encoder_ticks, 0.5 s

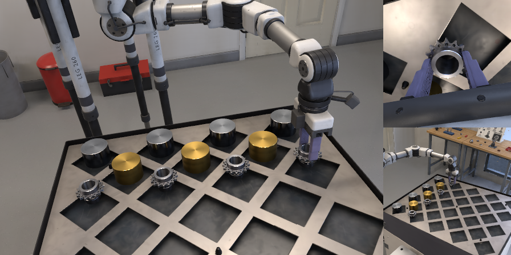R joints -55 93 90 73 87 84 97, 852 193 59, 11 -5 -99, 90 -41 12, 45. Torso joints 678. Base. Camera 1230 -342 676, -66 37 -65, 55 83 -8
1417,3100,3069,2873,3036,3004,3156,45,678,0,0,2048

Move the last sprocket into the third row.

1405,3097,3071,2891,3039,3000,3151,35,678,0,0,2048
